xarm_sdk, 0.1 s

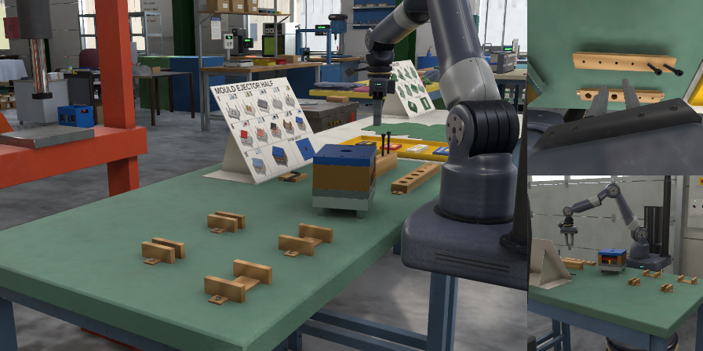R 415 -363 1016, 0 1 -100, 32 -95 0, 28. Base. Camera -176 1190 1252, 52 -82 -23, -85 -53 -1
arm.set_servo_cartesian([414.9, -363.5, 1015.6, -179.7, -0.1, 18.8])
arm.set_gripper_position(219)
base.move(0.0, 0.0, 0.0)

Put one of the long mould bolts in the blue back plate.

arm.set_servo_cartesian([422.9, -413.2, 1007.5, -179.8, 0.3, 19.8])
